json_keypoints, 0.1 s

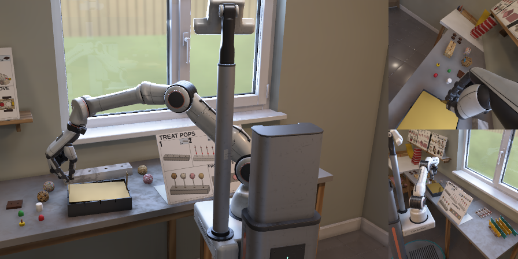R 419 651 134, 3 -20 -98, 2 98 -20, 0, tips 23 57 176, 35 73 179, 9 75 178, -14 61 80, -31 59 72. Base. Camera -1197 548 832, 92 -24 -30, -25 -97 2
{"arm": {"points": [415.3, 675.3, 251.6, 418.4, 641.4, 136.1, 418.8, 661.0, 132.1], "thumb": [23.4, 56.7, 176.2], "index": [35.2, 73.2, 178.8], "middle": [9.1, 74.9, 177.6], "ring": [-14.0, 60.7, 79.6], "little": [-31.0, 59.0, 72.2]}, "base": [0.0, 0.0, 0.000]}

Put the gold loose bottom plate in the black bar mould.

{"arm": {"points": [415.1, 675.3, 249.7, 418.5, 640.3, 134.6, 419.1, 659.9, 130.4], "thumb": [25.8, 95.2, 158.2], "index": [29.0, 54.8, 170.9], "middle": [8.1, 63.9, 172.4], "ring": [-14.3, 60.5, 79.1], "little": [-30.4, 58.9, 72.2]}}
